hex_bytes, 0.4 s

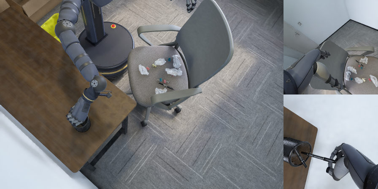R -265 991 303, -80 60 -5, 9 4 -99, 1, tips 18 34 106, 19 56 107, 7 44 67, -10 41 60, -21 41 54. L 261 832 874, 0 100 0, -78 0 63, 96, tips 15 12 123, 21 -106 124, 4 -106 125, -13 -107 122, -28 -104 102. Camera 1927, 7 92 40, 100 -7 0

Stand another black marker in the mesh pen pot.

A408699D58137CF7E8FFF800800800800800800800800800800800800800800800801800800800800800000800800800800800800800800800800800800800800800
